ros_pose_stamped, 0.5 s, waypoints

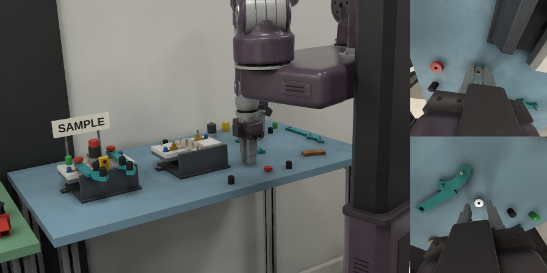R 483 -294 36, 1 -1 -100, 72 -70 1, 37. L 346 -76 17, 0 -1 -100, 97 -24 1, 21. Base. Camera -671 1072 527, 70 -66 -27, -70 -71 -5
right_pose: {position: {x: 0.4830, y: -0.2935, z: 0.0362}, orientation: {x: 0.921, y: 0.389, z: 0.002, w: 0.004}}
right_gripper: {position: 0.0369}
left_pose: {position: {x: 0.3463, y: -0.0758, z: 0.0168}, orientation: {x: 0.787, y: 0.617, z: -0.001, w: 0.005}}
left_gripper: {position: 0.0215}
base: {forward: 0.0000, left: 0.0000, turn_left: 0.000}

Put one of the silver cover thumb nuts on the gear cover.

right_pose: {position: {x: 0.4830, y: -0.2938, z: 0.0363}, orientation: {x: 0.922, y: 0.388, z: 0.004, w: 0.002}}
left_pose: {position: {x: 0.3507, y: -0.0732, z: 0.0406}, orientation: {x: 0.770, y: 0.638, z: 0.000, w: 0.003}}
left_gripper: {position: 0.0000}
base: {forward: -0.0007, left: 0.0007, turn_left: -0.001}
